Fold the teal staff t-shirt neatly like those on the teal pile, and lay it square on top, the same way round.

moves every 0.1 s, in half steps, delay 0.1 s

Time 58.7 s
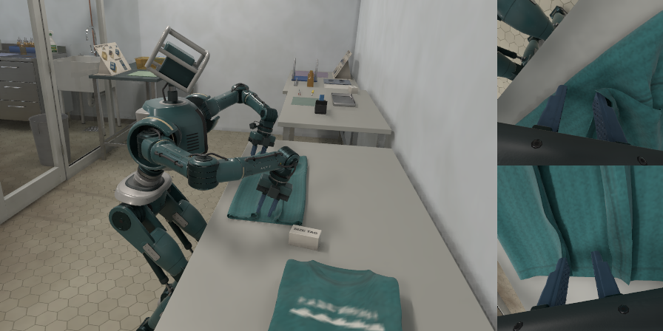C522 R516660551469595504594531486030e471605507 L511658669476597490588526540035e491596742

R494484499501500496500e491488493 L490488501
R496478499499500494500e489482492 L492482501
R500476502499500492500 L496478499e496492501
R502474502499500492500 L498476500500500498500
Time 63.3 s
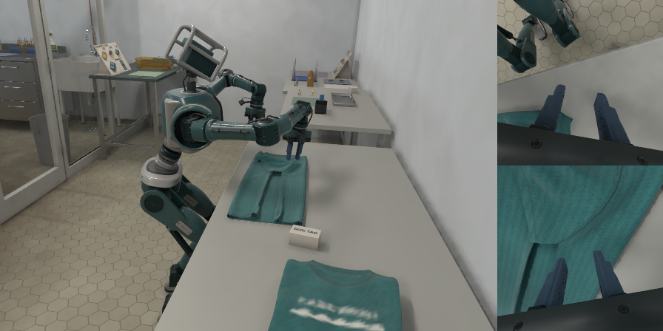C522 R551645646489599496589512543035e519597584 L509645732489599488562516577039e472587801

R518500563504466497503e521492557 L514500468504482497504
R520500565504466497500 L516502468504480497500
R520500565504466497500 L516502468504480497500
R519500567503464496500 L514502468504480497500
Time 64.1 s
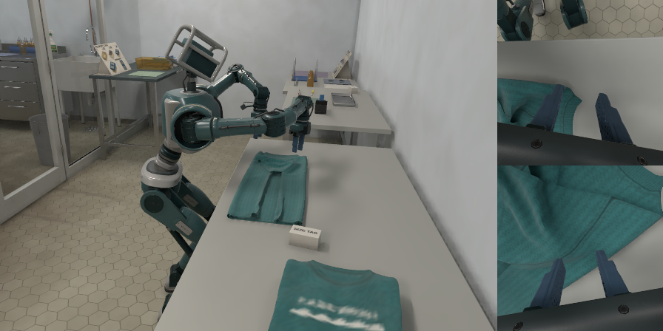C522 R560645676495600496554506584041e526597614 L515645717496600494537507593043e488577787

R518502561504468497503e500496561 L514500470504482499504
R517502557503470496500e496494558 L514500472504482499500
R515500552503472496500 L512500473504484499500
R514500550503474496500 L511502475503486496500
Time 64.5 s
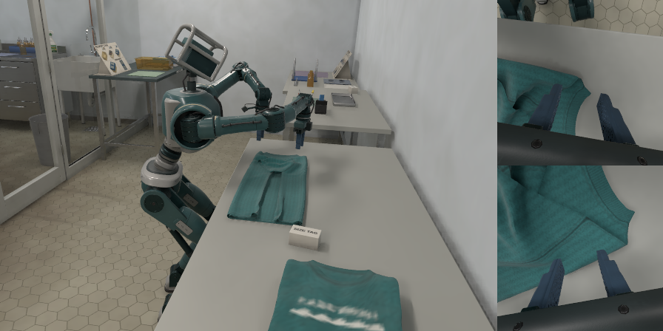C522 R563645687497600498536503593044e526597624 L518645712498600497526503597047e493574782

R514500546503476496500 L511502477503488496500
R511500540503480496500 L509502481502490498500
R510500532502484498505 L506500483502490498500
R506500517502490498500 L503500490502494500503
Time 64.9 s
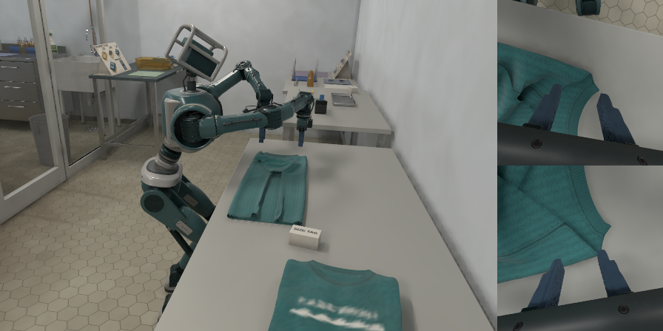C522 R566645698500600499517501599044e524597637 L520646707500600499516501599047e497572775

R503500506 L503500496500498500500
R502500500500500500497 L500500500500500500495
hold
hold
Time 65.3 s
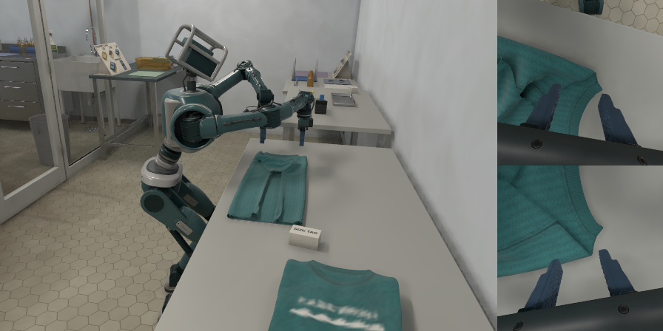C522 R567645699500600500514500599045e524597638 L521646706500600500514500599048e498572775

hold
hold
R500512498 L500510498498500500500
R501524494498500500500 L500522498
R503534490496500499500 L498532498496500499500
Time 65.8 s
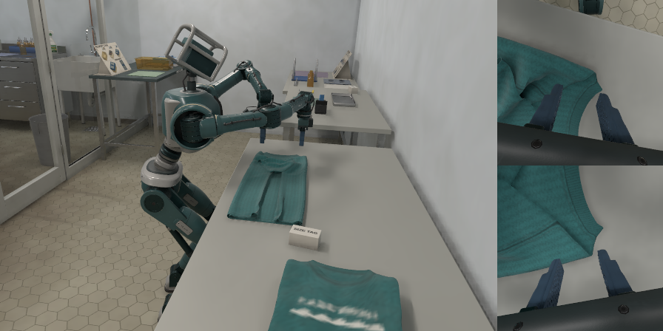C522 R567646699500600500514500599046e524598638 L520646705500600500514500599045e498572775

R503538490496500499500 L498536498496500501500
R503538490496500501500 L499538496496500501500
R503538490 L499538496496500499500e508514497
R503534492498500500500 L499534496496500499500e506510499
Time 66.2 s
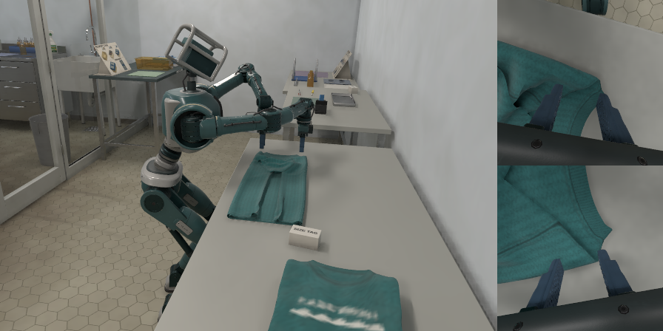C522 R567654697500600497514503599046e524602637 L520654705499600497514503599045e500576775

R503528492496500499500 L498526498
R501516496 L498516498
hold
hold
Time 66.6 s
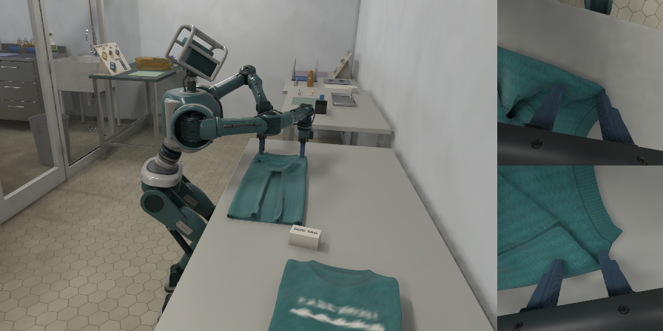C522 R568660696500600495514505599046e524605637 L520660704500600495514505599045e501578774

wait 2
R500502500
R500504500 L500504500
R500508500 L500506500
R500508500 L500508500
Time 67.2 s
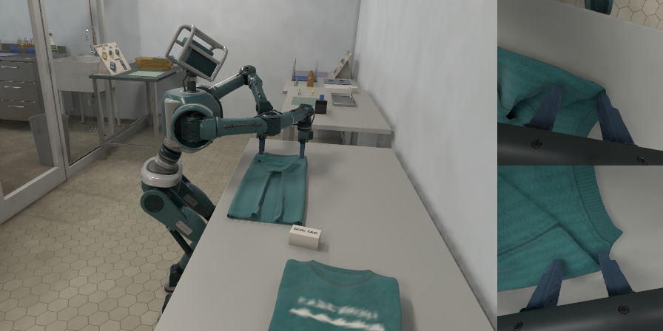C522 R568660696500600495514505599046e525605637 L520660704500600495514505599045e501578774

R500508500 L500508500
R500508498 L500508500
R500508498 L500506500
R500508500 L500506500
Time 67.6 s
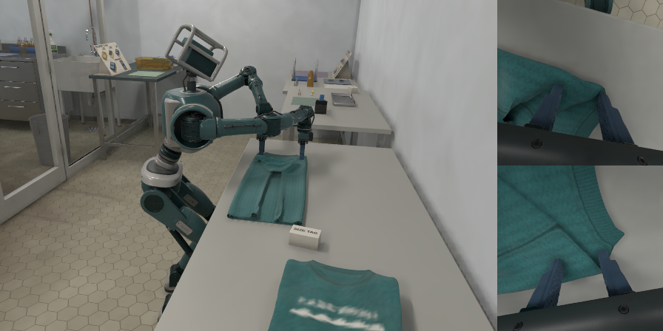C522 R568662696500600495514505599046e525606637 L520662704500600495514505599045e502579774

R500508500 L500506500
R500508500 L500506500
R500508500 L500508500
R500508500 L500508500
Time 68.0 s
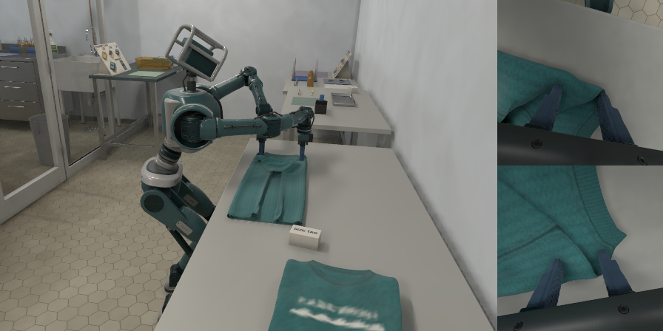C522 R568663695500600495514505599045e525607637 L520663704500600495514505599045e502580774

L500508500
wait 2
R500508500500500500494 L500506500500500502495
R500508498 L500506498
R501508496500500502494 L500506498500500500492
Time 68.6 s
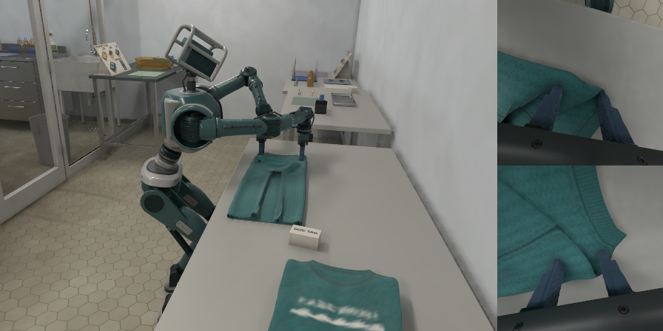C522 R568663696500600495514505599040e525607636 L520663704499600495514505599040e502580774

R501508496 L500506498
R501508496500500500496 L500506498500500500496
R501508494 L498506498
R501506494500500500495 L498506498502500500495
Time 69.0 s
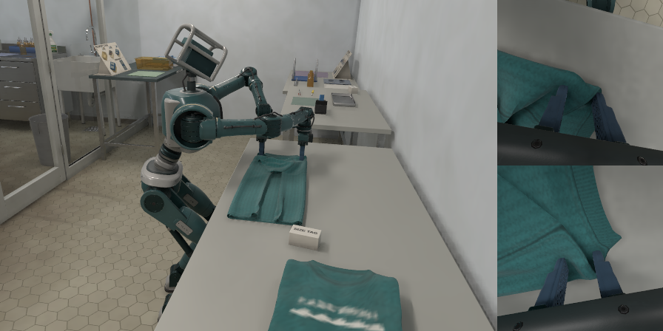C522 R568663695500600496514504599032e525607635 L520663703500600494514506599032e502580774

L499506496
R501508496500500500496 L500506498500500502496
R501508496 L500506498500500502500
R501508496500500502495 L500506498502500500495
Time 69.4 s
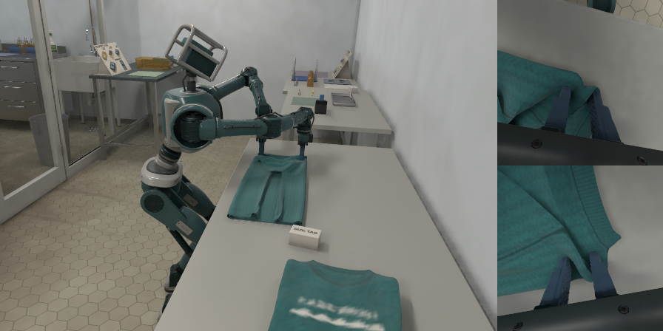C522 R568663694500600495514504599025e525607635 L520663702500600494514506599025e503580773

R501508494
R501508496500500500495 L500506498500500500495
R501508496
R500508498500500500495 L498508498500500500495
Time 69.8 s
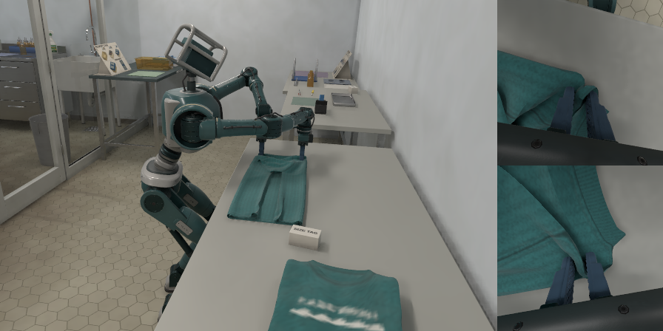C522 R567663693500600495514505599016e525607634 L520663702500600495514505599016e503580772

R501508496 L498506498
R501508496500500502496 L498506498502500502497
R501508496
R501508496500500500497 L500506498500500500497
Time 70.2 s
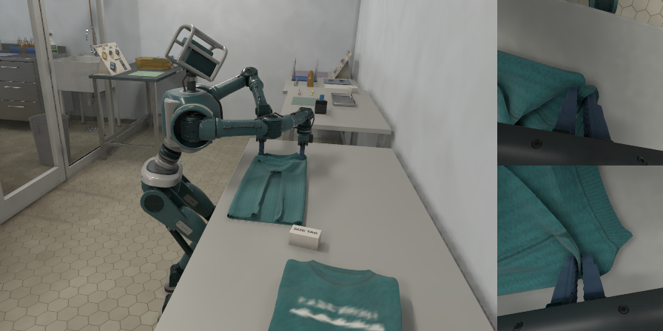C522 R567663693500600495514505599008e525607633 L519663701500600494514506599010e504580772

L500508498500500500500
R500508498500500500504
L498506500
R500508498500500502495
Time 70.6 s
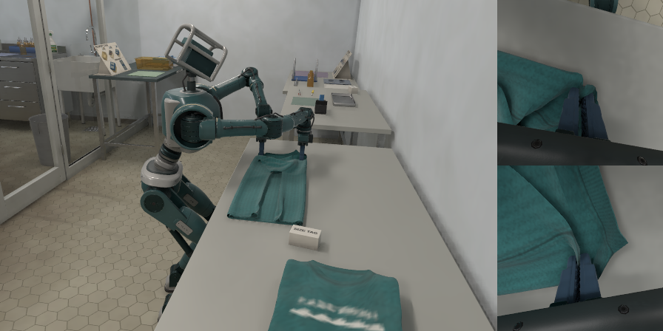C522 R567663692500600495514505599005e526607633 L519663701500600495514505599006e504580772

L500506500500500500490
hold
hold
L500508500
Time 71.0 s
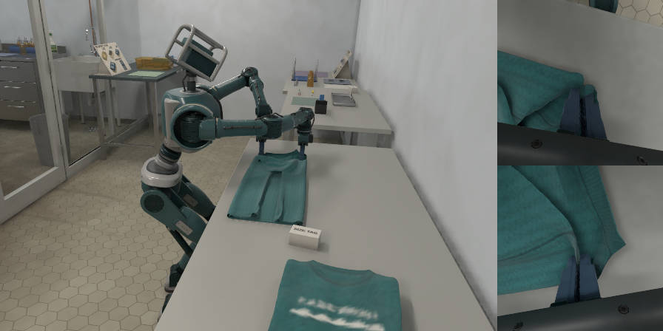C522 R567663692499600495514505599003e526607633 L519663701500600495514505599004e504580772

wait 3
R500498498 L500498500502500502500
R500490498500502500500 L498488500
R502478498 L500478498
R500470498 L500470498
R498466498 L500466498
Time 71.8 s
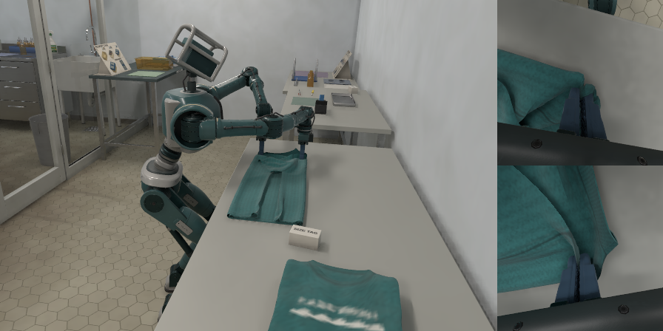C522 R567661692499600495514505599003e526606632 L519661701499600495514505599004e503579772

R498466498 L501464496502500500500
R501462496502500500500 L501462496
R499460494 L499458496
R499458494 L499458496502500500500
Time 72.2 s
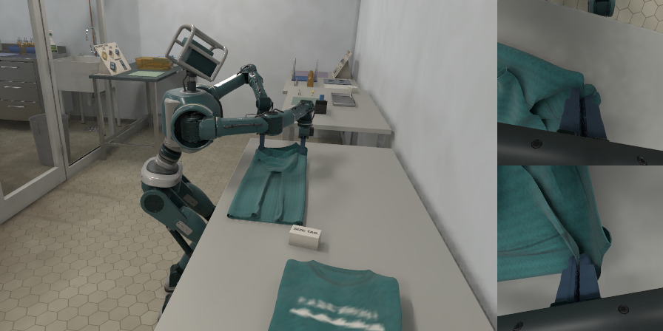C522 R567653691500600496514504599003e526602631 L519653700499600496514504599004e502576772

R499456496 L499458494
R499456494502500500500 L499458494e489476492
R501456492 L499456494502498500500
R499454492 L499454492
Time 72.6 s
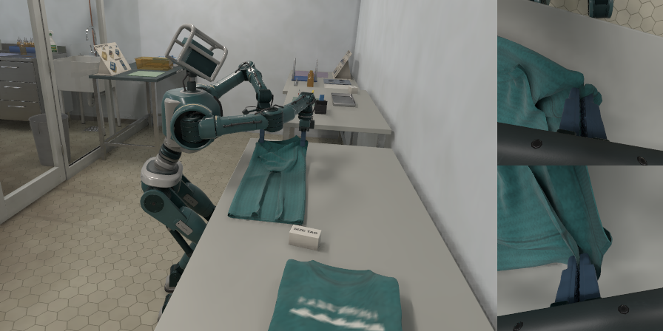C522 R567644690500600497514503599003e526598630 L519644699499600497514503599004e500571771

R499454494e495470493 L499456492502500500500
R499456494502500498500 L499456492
R499456492 L499456492
R499458492 L499458492502500500500
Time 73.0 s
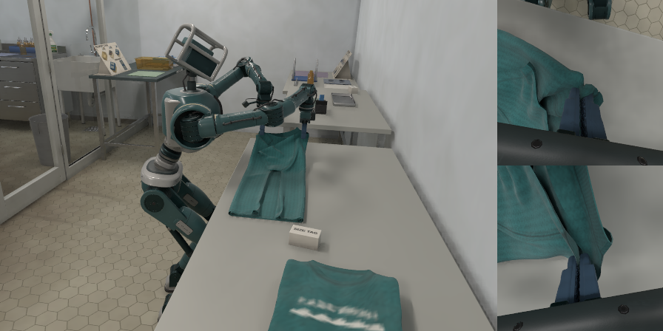C522 R567633688500600498514502599003e525591628 L519632697499600498514502599004e498566769

R499458492 L499460492
R499462492502500500500 L499462492502500500500
R501464492 L501464492
R499466492 L499466492
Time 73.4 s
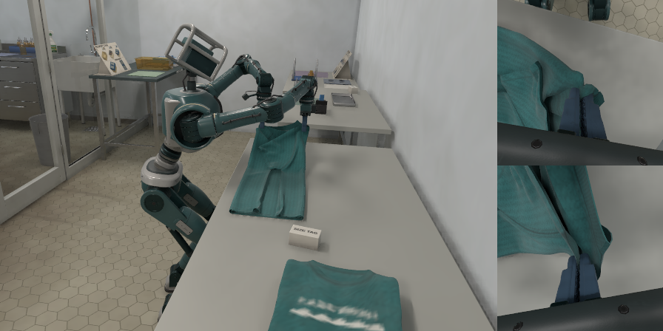C522 R566625687500600499514501599003e524588628 L519625695499600499514501599004e497563767

R497470494 L499470494
R499474494 L499474494502500500500
R499478494 L499478494e491486489
R498488498502500500500 L498486498
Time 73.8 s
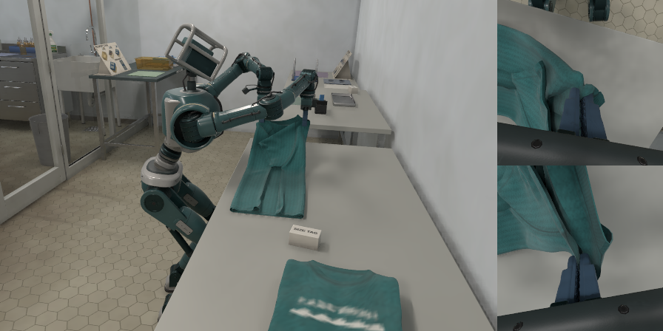C522 R566618685500600499514501599003e523585627 L519617694499600500514500599004e496560765

R500494498
L502500500
hold
hold
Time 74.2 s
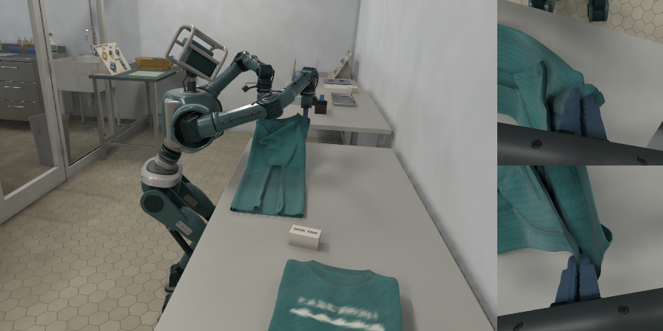C522 R566617685500600500514500599003e523585627 L518616693499600500514500599004e495560765

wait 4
B500499500
B499496500
B498493500
B498489500
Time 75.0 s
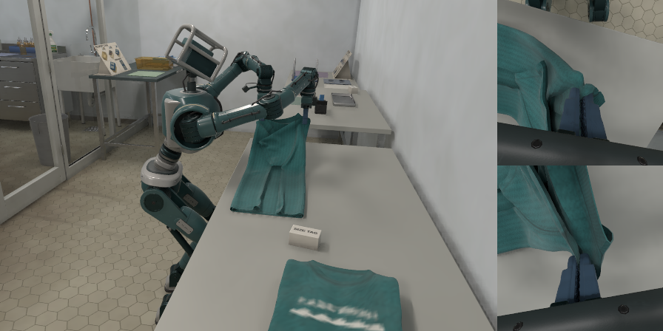C522 R566617684500600500514500599003e523585626 L518617692499600500514500599004e495560763

B497485500
B496481500
B495478500
B495475500
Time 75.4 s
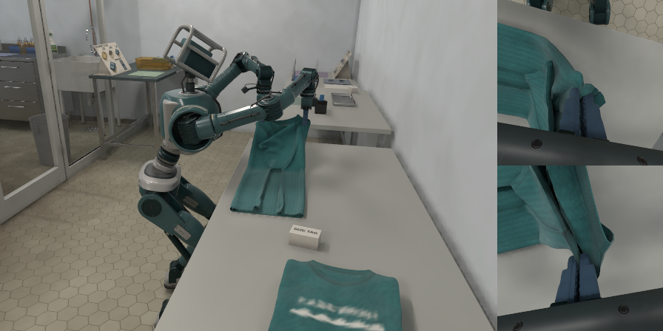C522 R565617678500600500514500599003e522585620 L518617687499600500514500599004e494560758

B494472500
R500500500 B493469500
B493467500
B493465500
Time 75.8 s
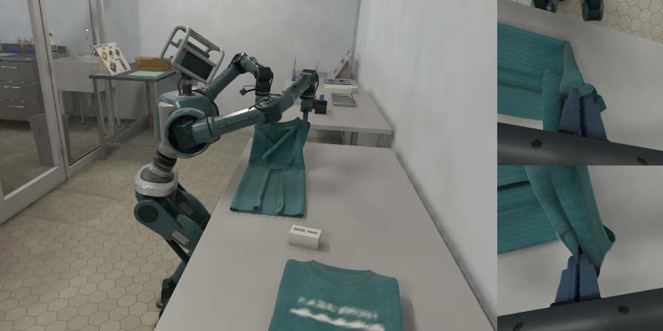C522 R563617664500600500514500599003e520585605 L515616673499600500514500599004e492560742

B492464499
B492462499
B492461500
B492461500
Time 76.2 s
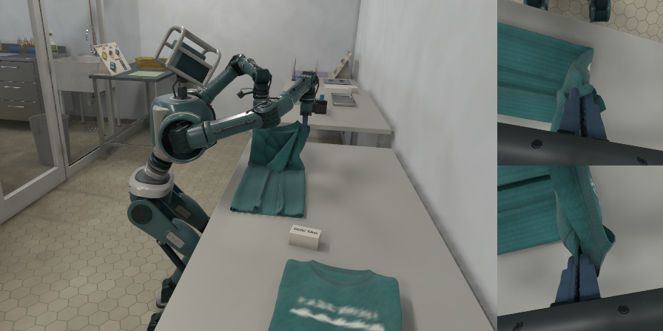C522 R561617648500600500515500599003e518585588 L513616657499600500514500599004e490560726

B491461500
B491461500
B492462500
B493463500
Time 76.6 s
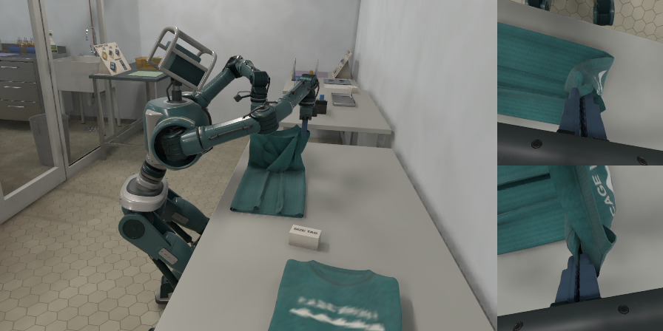C522 R558617631500600500515500599003e515585572 L510616640499600500514500599004e487560709

B493465500
B493467500
B493469500
B493471500
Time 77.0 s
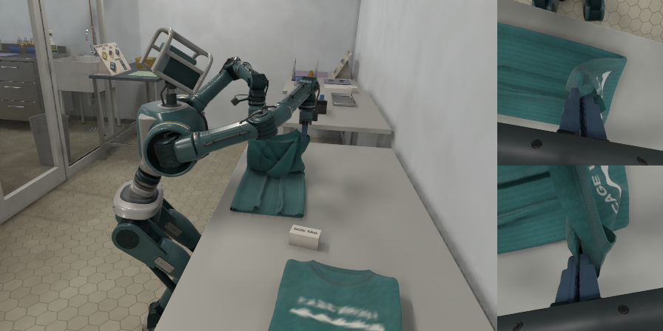C522 R556617618500600500515500599003e513585560 L508616626499600500514500599004e485560698

B494474500
B495477500
L500500502 B496480500
B497484500
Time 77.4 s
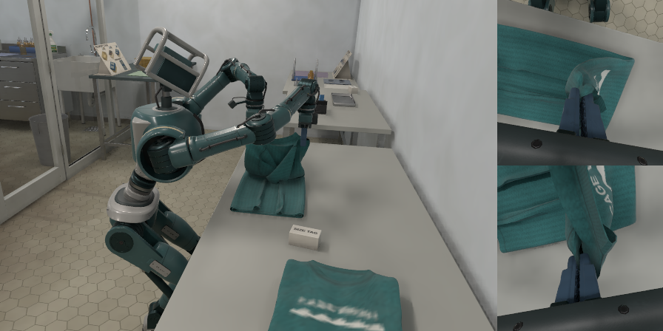C522 R554617605500600500515500599003e511585547 L506616614499600500514500599004e483560684

B498488500
B498491500
hold
hold
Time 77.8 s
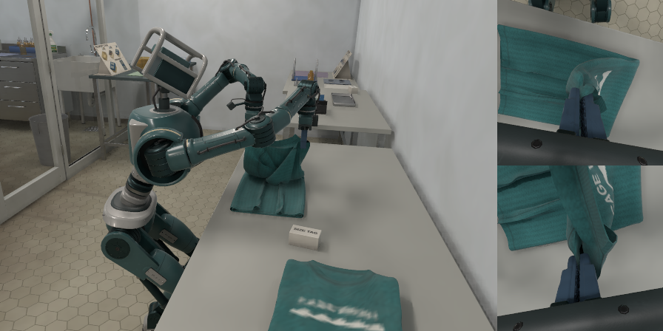C522 R553617600500600500515500599003e510585542 L506616609499600500514500599004e483560680

hold
hold
hold
hold
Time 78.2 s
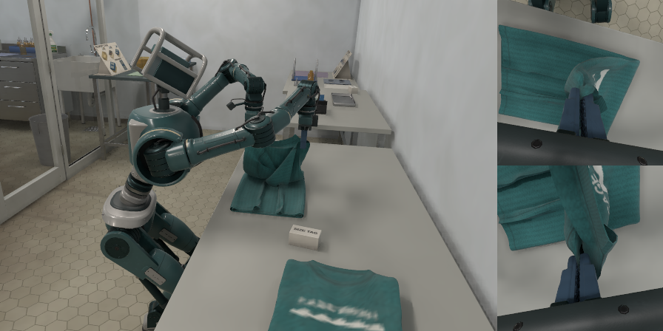C522 R553617600500600500515500599003e510585543 L506616609499600500514500599004e483560680

hold
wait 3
R499502492 L499502492
R498504486502498500500 L498504484502500498500
R496506481504498501500 L497506479
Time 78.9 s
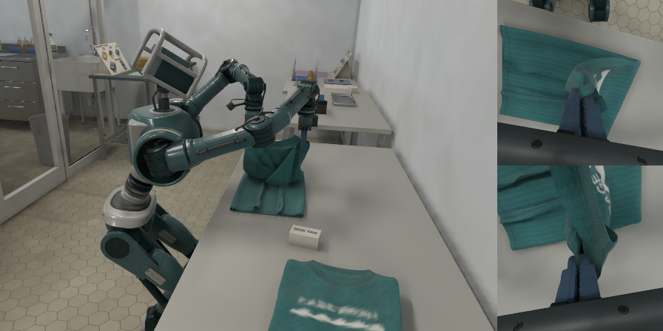C522 R553617599500600501514499599003e511585540 L505617607500600501514499599004e483559678

R497508479504500501500 L497508477502500498500
R497510479504500499500 L495510477504500499500
R497510475504500499500 L495510475
R497510473506500501500 L495512473504500499500
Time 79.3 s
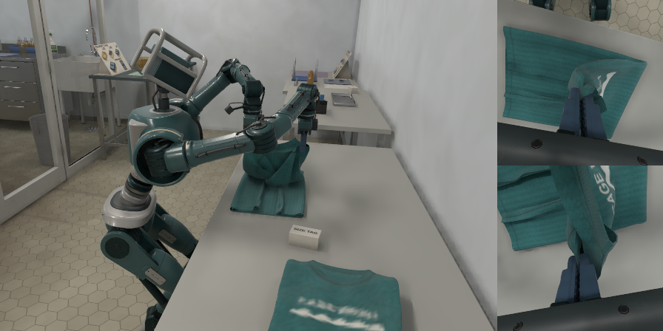C522 R552619594501600504514496599003e512587533 L504619602501600503514497599004e485558673

R495514473506500501500 L496514471506500499500
R496516471504500501500 L496516469
R496518471504500499500 L494518469504500501500
R496520471506500499500 L494520469506500499500
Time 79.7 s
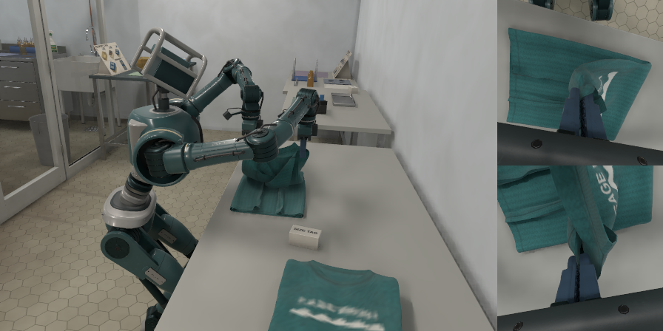C522 R552622589501600507514493599003e512590526 L504622596501600506514493599004e487558667

R496520469506500499500 L494522469506500499500e508494455
R496522467506500501500 L494522467506500499500
R496526469506500501500 L494524467506500499500
R496530469508500499500 L494530467506500499500
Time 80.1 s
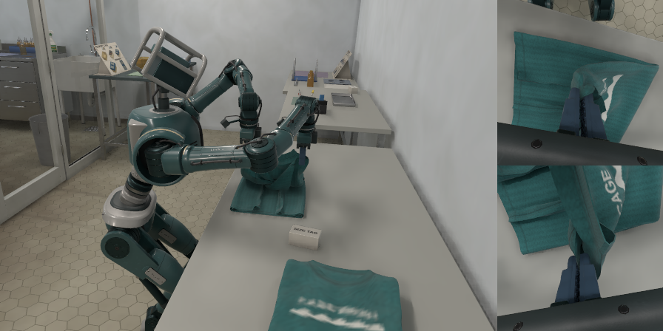C522 R551627582501599511514489598003e512594516 L502626590502599511514488598004e489557657

R496534467508500499500 L496536465506500499500
R494536467508500499500e486522450 L496538465508500499500
R494538469508500499500 L496538469508500499500
R496540471506500499500 L494538471506500499500
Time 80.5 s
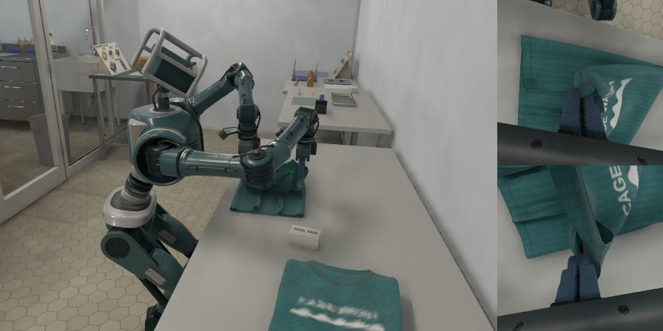C522 R549635574503598518514482597003e508601504 L501635582503598518514482597004e493560644

R497538473506500501500 L495536473506500499500
R497536475506500501500 L495534475
R497534477506500499500 L497534477504500499500
R498532482504500499500 L496532481504500499500e499514464
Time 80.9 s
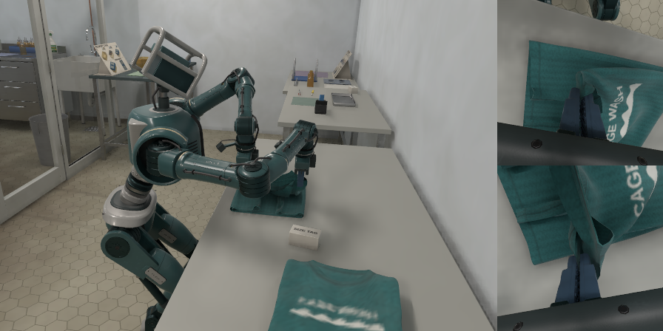C522 R549642570503598522514478597003e506605498 L500642577503598521514479597004e494563637

R498530484504500499500 L498530484504500501500e496514465
R498528486e488512480 L498528486504500501500e500514472
R498526488504500501500e488508480 L498528486504500501500
R500524488504500501500 L498526488
